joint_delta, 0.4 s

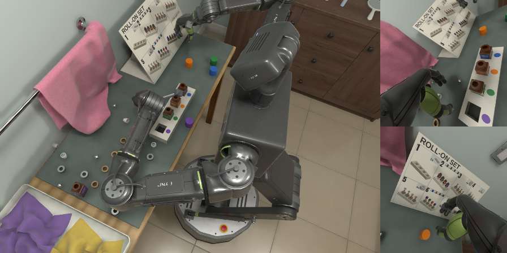R joints 58 105 -54 134 -113 69 -117, 351 -426 983, 0 1 -100, 91 -42 -1, 33, tips 15 23 124, 23 71 125, 6 71 125, -10 41 66, -21 39 60. L joints 81 24 -85 118 56 -68 49, 393 -55 923, 0 -1 -100, -65 76 -1, 55, tips 15 -12 124, 24 -81 126, 6 -82 125, -10 -40 66, -22 -39 59. Torso joints 383. Base. Camera 141 491 1836, 7 -49 -87, -97 -25 6

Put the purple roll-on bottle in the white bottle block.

R500500499500500499500501t500500500i500500500m500500501r500500500l500499500 L497632520520507496504499t500500500i500500500m500500500r500500500l500500500
